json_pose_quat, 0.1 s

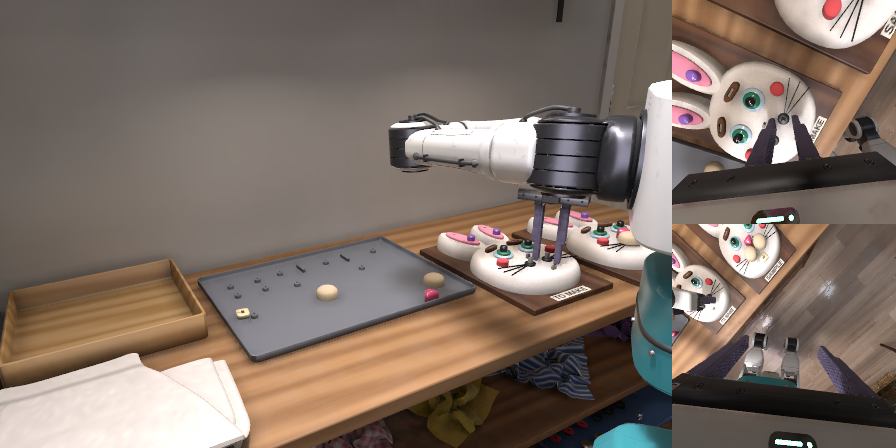R 371 -32 1091, 0 0 -100, 0 -100 0, 128. L 421 272 822, 0 0 -100, -8 -100 0, 30. Base. Camera -638 216 1238, 84 43 -33, 45 -89 -3
{"right": {"position": [0.371, -0.032, 1.091], "rotation": [0.000, 1.000, 0.000, 0.000], "gripper": 0.128}, "left": {"position": [0.421, 0.272, 0.822], "rotation": [0.002, -0.999, 0.040, 0.002], "gripper": 0.030}, "base": [0.000, 0.000, 0.000]}

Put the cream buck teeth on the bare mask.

{"left": {"position": [0.414, 0.280, 0.850], "rotation": [0.001, -0.999, 0.046, 0.000]}}
